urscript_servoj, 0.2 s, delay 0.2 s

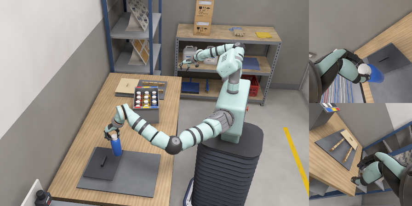R joints 60 113 -75 106 89 -26 24, 457 -531 209, 19 -15 -97, 98 7 18, 33, tips 13 16 105, 18 62 106, 3 62 106. L joints 66 76 -34 74 104 -106 70, 556 476 307, -10 -13 -99, -88 -45 15, 25, tips 13 -15 105, 19 -53 105, 4 -51 105. Torso joints 302. Base. Camera -44 1353 1307, 30 -74 -60, -93 -37 -1
servoj([1.0458, 1.9720, -1.3141, 1.8486, 1.5563, -0.4455, 0.4160]) # right
rq_move(151) # right
set_thumb([0.013, 0.016, 0.105]) # right
set_index([0.018, 0.062, 0.106]) # right
set_middle([0.003, 0.062, 0.106]) # right
servoj([1.1466, 1.3348, -0.5927, 1.2911, 1.8092, -1.8441, 1.2302]) # left
rq_move(177) # left
set_thumb([0.013, -0.015, 0.105]) # left
set_index([0.019, -0.053, 0.105]) # left
set_middle([0.004, -0.051, 0.105]) # left
set_torso([0.302])
set_base([0.000, 0.000, 0.0000])

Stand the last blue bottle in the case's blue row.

servoj([1.0454, 1.9727, -1.3146, 1.8488, 1.5570, -0.4435, 0.4143]) # right
servoj([1.2105, 1.2560, -0.6494, 1.4784, 1.8812, -1.9121, 1.3583]) # left
rq_move(223) # left
set_thumb([0.014, -0.033, 0.100]) # left
set_index([0.018, -0.041, 0.102]) # left
set_middle([0.003, -0.045, 0.103]) # left
set_base([0.000, 0.000, -0.0004])
